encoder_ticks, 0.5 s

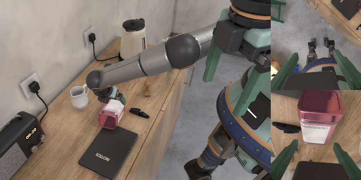R joints 100 -23 133 73 32 60 107, 457 -357 105, -29 -39 -87, 80 -61 0, 80. L joints 132 18 -86 84 -50 109 -106, 346 54 492, 0 0 -100, 0 -100 0, 80. Torso joints 416. Camera 591 263 764, -25 -68 -69, -94 35 0
3183,1784,3565,2880,2416,2731,3261,80,3555,2256,1067,3008,1482,3285,847,80,416

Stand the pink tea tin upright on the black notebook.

3095,1805,3555,2805,2431,2712,3301,80,3555,2256,1067,3008,1482,3285,847,80,416
